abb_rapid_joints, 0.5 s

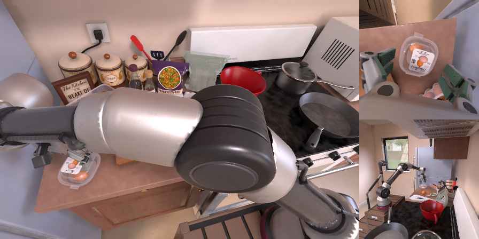R joints -67 45 62 0 73 89, 604 539 87, 0 1 -100, 39 92 1, 107. Camera 291 320 584, 61 -22 -76, -25 -96 7
MoveAbsJ [-66.6,45.3,61.7,0.0,72.5,89.3], vmax, fine, tool0;
g_MoveTo 107.3;

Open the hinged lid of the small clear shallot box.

MoveAbsJ [-66.1,47.0,65.8,0.0,66.7,88.8], vmax, fine, tool0;
g_MoveTo 106.9;
